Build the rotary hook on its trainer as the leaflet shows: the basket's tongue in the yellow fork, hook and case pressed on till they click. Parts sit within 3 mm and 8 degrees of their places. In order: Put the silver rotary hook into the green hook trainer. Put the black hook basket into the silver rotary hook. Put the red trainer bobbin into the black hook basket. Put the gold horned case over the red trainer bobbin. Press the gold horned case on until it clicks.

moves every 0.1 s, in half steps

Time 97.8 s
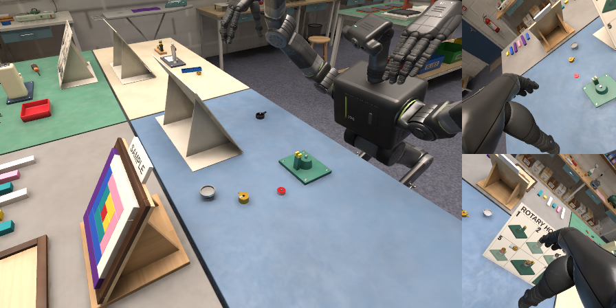C538 R513555470500600499414499449096t515488623i521606624m504606625r487607622l472604602e552565530 L600558397499600502586500551096t515512623i521394624m504394625r487393622l472396602e666567383

R502498502 L502498502
B502496500
B508487500
B516475500
B523462500
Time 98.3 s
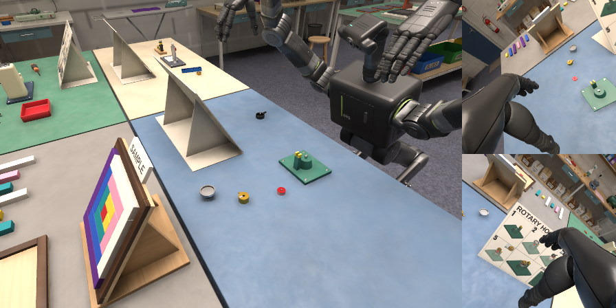C538 R507554473499600499414499449096t515488623i521606624m504606625r487607622l472604602e547565533 L594558400498600502586500551096t515512623i521394624m504394625r487393622l472396602e661567385

B528453500
B531449500
B532448499
B530451500
B526457500
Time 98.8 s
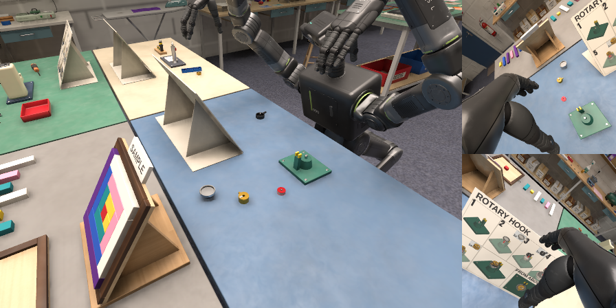C538 R478555488500600499414500449096t515488623i521606624m504606625r487607622l472604602e521565547 L565558415499600502586500551096t515512623i521394624m504394625r487393622l472396602e634567399

B520467500
B513478499
hold
hold
hold
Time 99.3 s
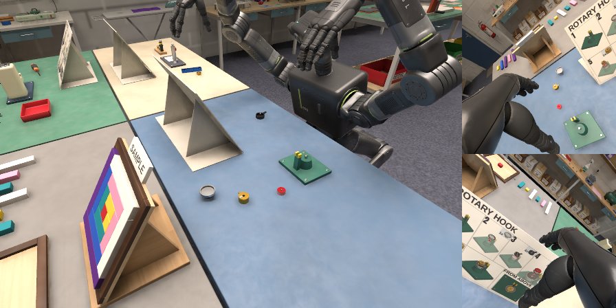C538 R471555493500600499414499449096t515488623i521606624m504606625r487607622l472604602e511564552 L558557420499600502586500551096t515512623i521394624m504394625r487393622l472396602e624567405

hold
hold
hold
hold
hold
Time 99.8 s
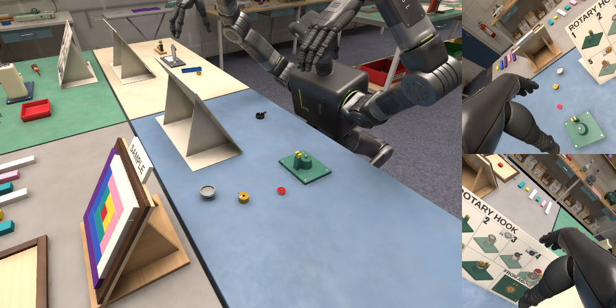C538 R471555493500600499414500449096t515488623i521606624m504606625r487607622l472604602e511565552 L557558420499600502586500551096t515512623i521394624m504394625r487393622l472396602e624567405

hold
R502498502 L502498502
Li501500500r500511501l500502501
Li502500500m501500500r500542494l502524507
Li502500500m502500500r502563467l506554496
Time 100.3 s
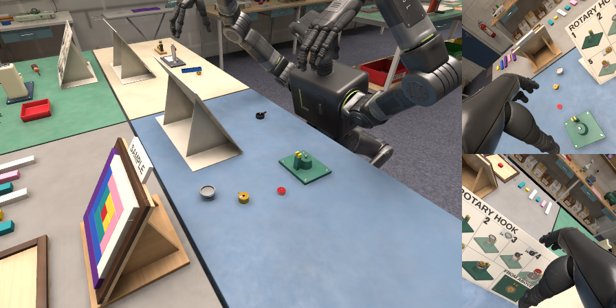C538 R471555492500600499414500449096t515488623i521606624m504606625r487607622l472604602e511565552 L557558419499600502586500551096t515512623i523395624m505394625r487423620l473411608e624567405

Lr503550448l507561468
Lr502523457l505538455
Ll501511465
Ll500500486
Li501502501r500499495l500499494
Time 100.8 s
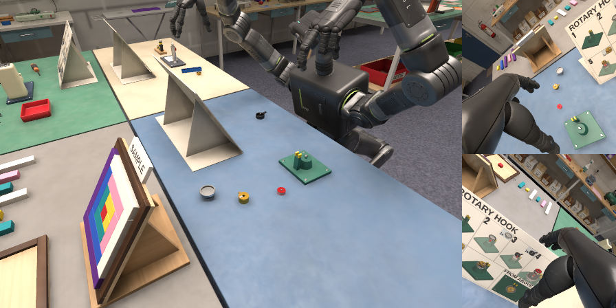C538 R471555492500600499414499449096t515488623i521606624m504606625r487607622l472604602e511565552 L558558420499600502586500551096t515512623i523394624m506394625r490461570l478462563e624567405

L494502499t500494501i500509501m500506500
L483506493500502500500t500489501i500514501m500512500
L468514488500504500500t500489501i500512500m500512500
L454522485500506500500t500488500i500509500m500512500
L438530482500506500500t500494500i500504500m500505500
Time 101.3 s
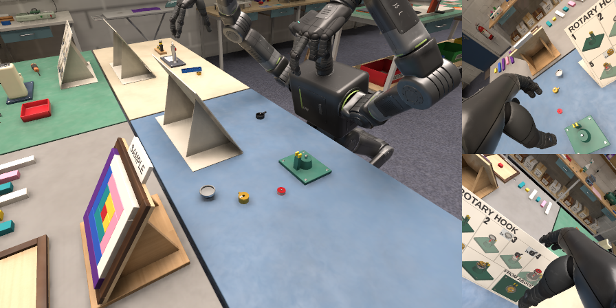C538 R471555492500600499414499449096t515488623i521606624m504606625r487607622l472604602e511565552 L550561417499600502588500548072t515498624i523411626m506409625r490460566l478461560e621568404

L425536477500508500500t500495500m500505500
L418542472500508500500t500495500i500502500l501500499e461518492
L416546469500510502500t500488500i500505500m500505500r500500497l501499498e459518492
L418546470500508502500t500497500i500501500m500501500r501500500l501500500e459522492
L420546472500510502500t500503500i500499500r500500501l500500501e454522493
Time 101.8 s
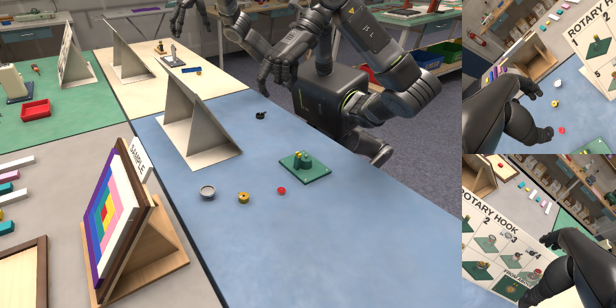C538 R471555492500600499414499449096t515488623i521606624m504606625r487607622l472604602e511565552 L530572409499600503591500542060t515489624i523415626m506414625r490460565l479461559e611573402

L422546472498508502500e456520497
L422548470498508502500
L424552471500508500500t500501500i500499500
R502498502 L424554471500510500500
L428558474500510502500
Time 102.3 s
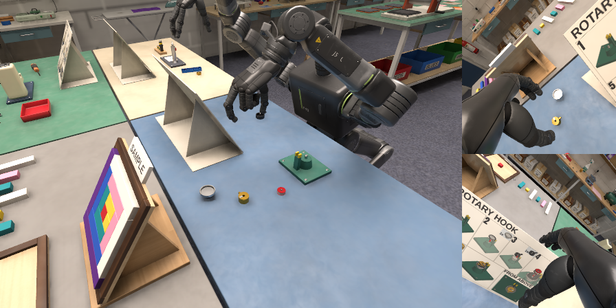C538 R471555492500600499414499449096t515488623i521606624m504606625r487607622l472604602e511565552 L511585402500600502594499534066t515494624i523413626m506413625r490460566l479461560e600579401

L430562474500510502500
L435566477500508502500
L437568479500508502500e459532502
L441574480500508502500e465534501
L445578479500510502500
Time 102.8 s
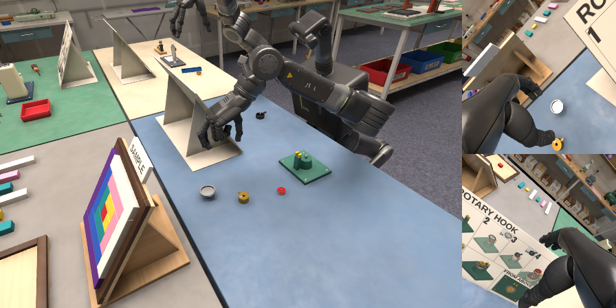C538 R471555493500600499414499449096t515488623i521606624m504606625r487607622l472604602e511564552 L495603396499600503596500527066t515494624i523413626m506413625r490460566l479461560e590586402

L451584482500510500500
L454586483500508500500
L464582487498508502500
L476572489498506502500
L487556491500506502500
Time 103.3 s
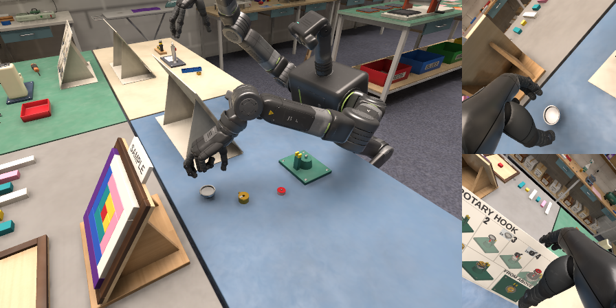C538 R471555493500600499414499449096t515488623i521606624m504606625r487607622l472604602e511565552 L485623392500600502598500520066t515494624i523413626m506413625r490460566l479461560e584597401

L493542495
L496526497e494508499
L498510502500502500500e495502503
hold
hold
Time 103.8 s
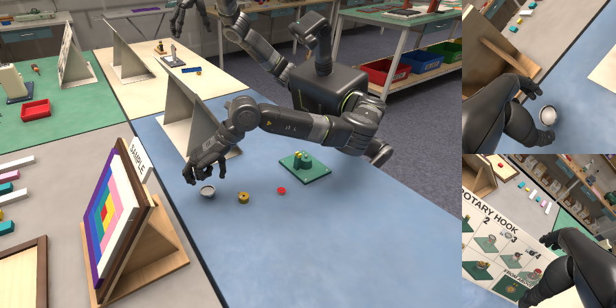C538 R471555493500600499414499449096t515488623i521606624m504606625r487607622l472604602e511565552 L484628391500600503598500518066t515494624i523413626m506413625r490460566l479461560e583600400

hold
hold
hold
L504496503
L504494503
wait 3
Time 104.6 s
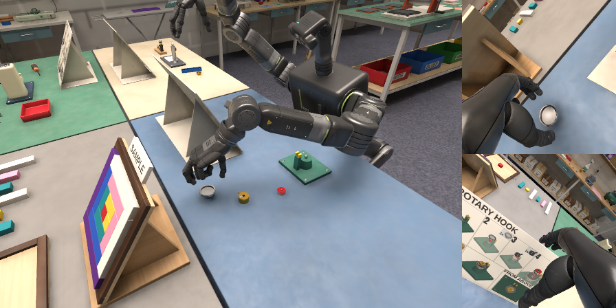C538 R471555493500600499414499449096t515488623i521606624m504606625r487607622l472604602e511565552 L484627391500600503598500518066t515494624i523413626m506413625r490460566l479461560e583600400

L500506500
L499514496
L499524494
L499528494
L501532496
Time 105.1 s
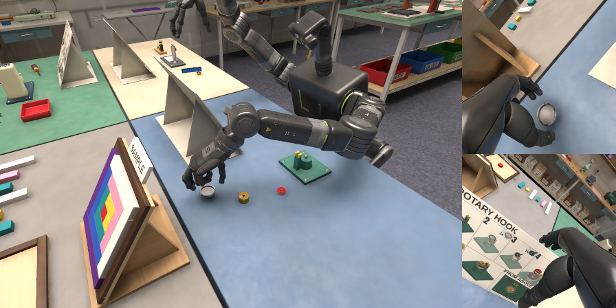C538 R471555493500600499414500449096t515488623i521606624m504606625r487607622l472604602e511565552 L484632390500600503598500518066t515494624i523413626m506413625r490460566l479461560e583602399

L502532498
L502526500
L502518500
hold
L502502502
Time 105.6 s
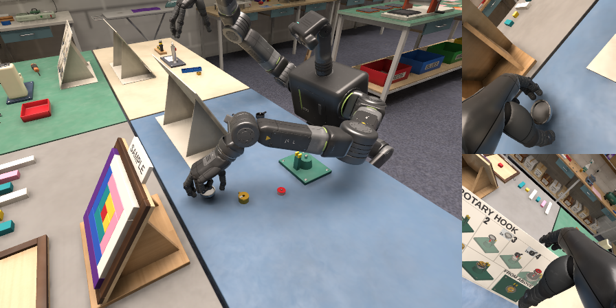C538 R471555493500600499414499449096t515488623i521606624m504606625r487607622l472604602e511565552 L484638390500600503598500518066t515494624i523413626m506413625r490460566l479461560e584606398

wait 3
Lt500495500i500504500m500505500
hold
Lt500495500i500504500m500505500
Lt500496500i500504500m500505500
Lt500496500i500505500m501505500
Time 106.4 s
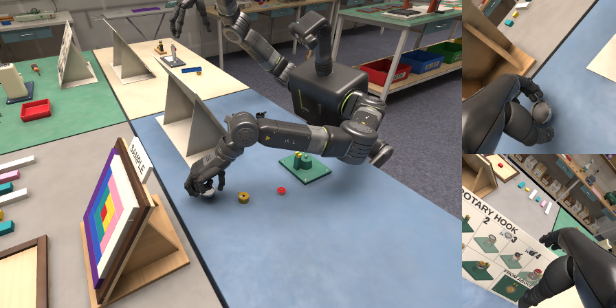C538 R471555493500600499414499449096t515488623i521606624m504606625r487607622l472604602e511565552 L484638390500600503598500518055t515488624i523418626m506419625r490460566l479461560e584606398

Lt500496500m501505500
Lt500496500i500505500m500505500
Lt500496500i500505500m500505500
Lt500496500i500505500m500505500
Lt500496500i500506500m500499500
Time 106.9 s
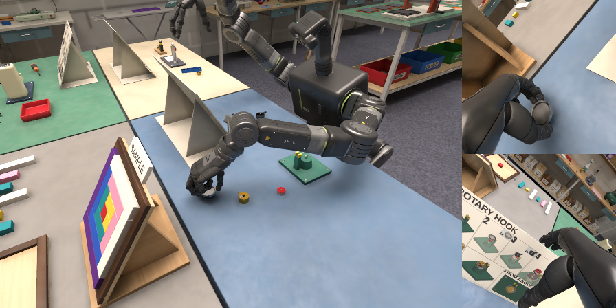C538 R471555493500600499414500449096t515488623i521606624m504606625r487607622l472604602e511565552 L484638390500600503598500518042t515482624i523425626m506426626r490460566l479461560e584606398

Lt499500500i500506500
Lt500501500i500506500
Lt500495499i500502499m500504499l500500499
Lt501488498i500503498m500507498r500500497l500500497
Lt501487498i500503499l501500497
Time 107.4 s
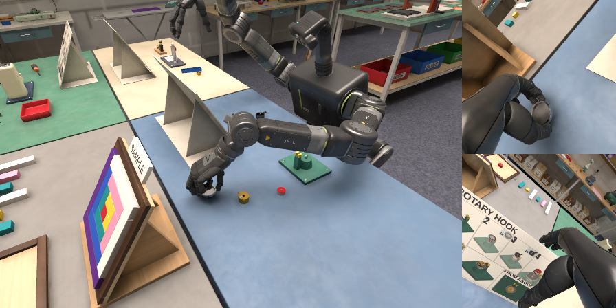C538 R471555493500600499414499449096t515488623i521606624m504606625r487607622l472604602e511565552 L484638390500600503598500518038t515481624i524429625m506427625r490460566l478461559e584606398

Lt501488498i499505499m500505499r500500497
Lt501486498i499507499m500506499r500500497l501499497
Lt502484497i499508498m500508498
Lr500500497
Li499509498m499509498r500500497l500500498
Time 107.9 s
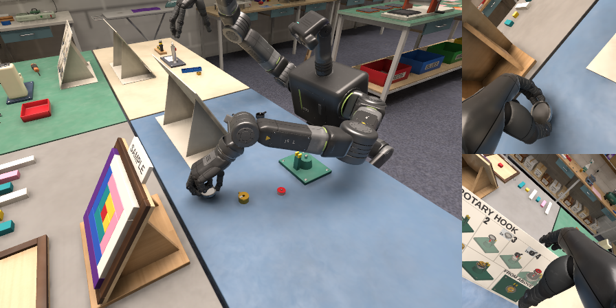C538 R471555493500600499414499449096t515488623i521606624m504606625r487607622l472604602e511565552 L484638390500600503598500518037t515480624i524429625m507427625r490460560l479460555e584606398

Lt501484497l500500498
Lr500499497l500500498
hold
L502496500m500508498l500499498
L502484500
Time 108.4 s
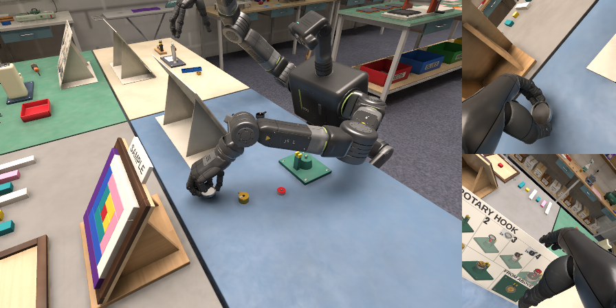C538 R471555493500600499414499449096t515488623i521606624m504606625r487607622l472604602e511565552 L484638390500600503598500518037t516480624i524430625m506428625r490459557l478459552e584606398

L504470503r500499499l500499499
L507452505500502500500
L513440507500506500500
L528428512500514500500t501481496i499509498m500509497r499499499e509468504
L546426517500522500500t501479495i499510498m500510497
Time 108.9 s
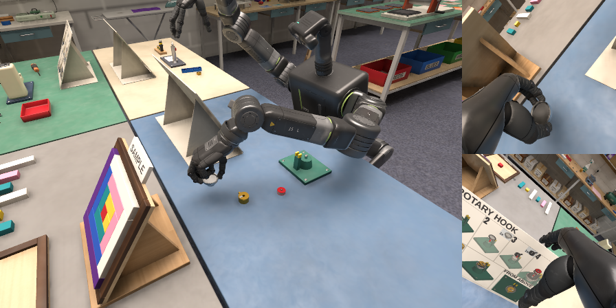C538 R471555493500600499414500449096t515488623i521606624m504606625r487607622l472604602e511565552 L487625391500600503599500512036t515480624i524430625m506428625r490458556l478459551e585601399

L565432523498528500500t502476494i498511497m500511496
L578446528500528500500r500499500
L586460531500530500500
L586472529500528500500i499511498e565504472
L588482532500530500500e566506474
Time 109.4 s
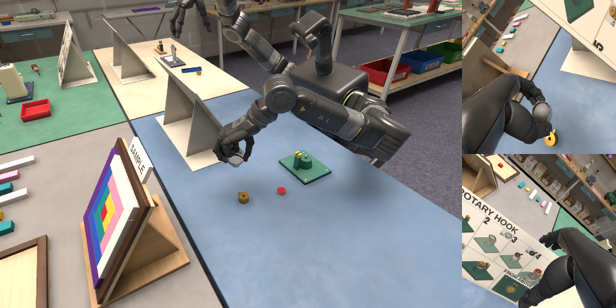C538 R471555492500600499414500449096t515488623i521606624m504606625r487607622l472604602e511565552 L506615397500600502599501488036t515480624i523430625m506428625r490457556l478459551e599598393

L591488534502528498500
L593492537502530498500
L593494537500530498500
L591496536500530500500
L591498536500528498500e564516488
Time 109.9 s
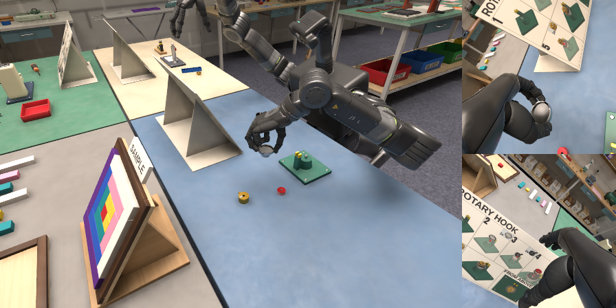C538 R471555492500600499414500449096t515488623i521606624m504606625r487607622l472604602e511564552 L529613405500600501593501464036t515480624i524430625m506428625r490457556l478459551e615602387

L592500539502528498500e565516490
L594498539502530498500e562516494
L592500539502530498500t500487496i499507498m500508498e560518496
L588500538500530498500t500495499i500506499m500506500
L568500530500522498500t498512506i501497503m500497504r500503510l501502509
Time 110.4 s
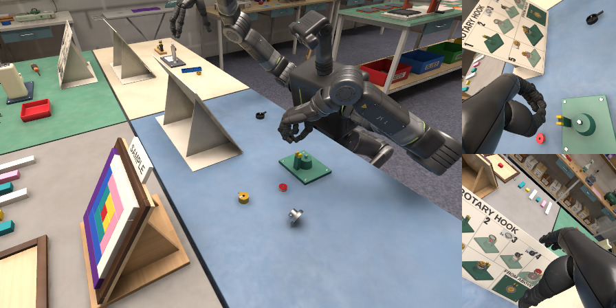C538 R471555492500600499414499449096t515488623i521606624m504606625r487607622l472604602e511565552 L551614414501600502582500442000t517456619i522444623m506442622r490457556l478459551e631606386

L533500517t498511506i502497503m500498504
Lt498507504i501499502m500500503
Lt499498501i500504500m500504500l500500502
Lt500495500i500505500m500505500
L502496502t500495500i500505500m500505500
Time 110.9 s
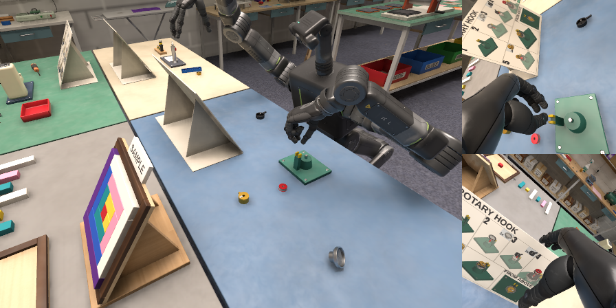C538 R471555492500600499414500449096t515488623i521606624m504606625r487607622l472604602e511565552 L553614415502600502580500440005t515463624i524444625m506442625r490460566l479461560e634607386

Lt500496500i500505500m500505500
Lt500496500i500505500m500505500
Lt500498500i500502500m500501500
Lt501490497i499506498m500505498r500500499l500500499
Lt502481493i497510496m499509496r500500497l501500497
